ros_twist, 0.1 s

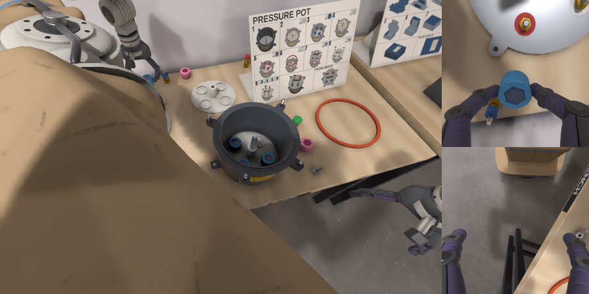R 398 -93 128, 0 0 -100, 0 100 0, 126, tips 0 -74 146, 0 74 147. L 162 690 89, 0 2 -100, -88 47 1, 36, tips 0 26 146, 0 -26 146. Base. Head 55 60. Camera 58 58 582, 29 41 -87, 82 -57 0

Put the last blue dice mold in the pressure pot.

right_twist: {linear: {x: 0.000, y: 0.000, z: 0.000}, angular: {x: 0.00, y: 0.00, z: 0.00}}
right_gripper: {position: 0.126}
right_thumb: {thumb_x: 0.000, thumb_y: 0.000, thumb_z: 0.000}
right_index: {index_x: 0.000, index_y: 0.000, index_z: 0.000}
left_twist: {linear: {x: 0.173, y: -0.117, z: 0.004}, angular: {x: -0.02, y: 0.01, z: -0.21}}
left_gripper: {position: 0.021}
left_thumb: {thumb_x: 0.000, thumb_y: 0.000, thumb_z: 0.000}
left_index: {index_x: 0.000, index_y: 0.000, index_z: 0.000}
cmd_vel: {linear: {x: 0.000, y: 0.000}, angular: {z: 0.00}}
head: {pan: 0.00, tilt: 0.00}
